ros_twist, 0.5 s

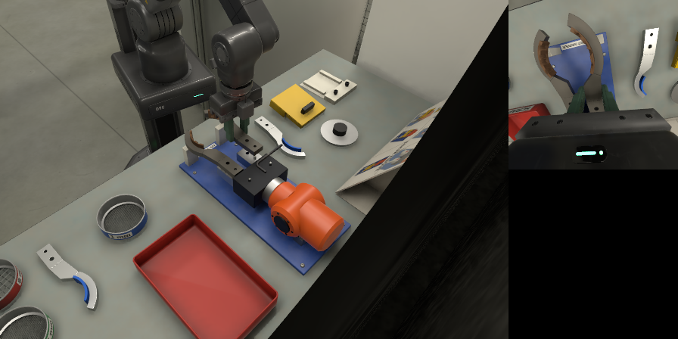R 496 20 115, 0 -1 -100, -12 99 -1, 30. Base. Camera 1059 -277 723, -55 34 -76, 51 86 2

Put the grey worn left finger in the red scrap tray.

twist: {linear: {x: 0.089, y: -0.130, z: 0.028}, angular: {x: 0.00, y: 0.00, z: 0.00}}
gripper: {position: 0.022}
cmd_vel: {linear: {x: 0.000, y: 0.000}, angular: {z: 0.000}}
